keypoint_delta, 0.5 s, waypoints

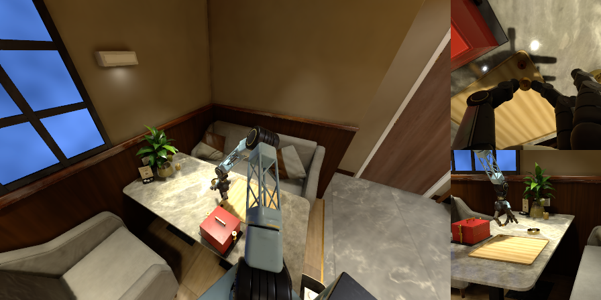R -20 972 811, 0 100 1, -41 -1 91, 21, tips 0 -25 175, 30 97 176, 0 19 178, -30 106 171. Base. Camera 1090, 0 55 84, 100 0 0

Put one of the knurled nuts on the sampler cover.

R468447445508500529490501465t500508498i500499501m500486495r500502499 B500500500
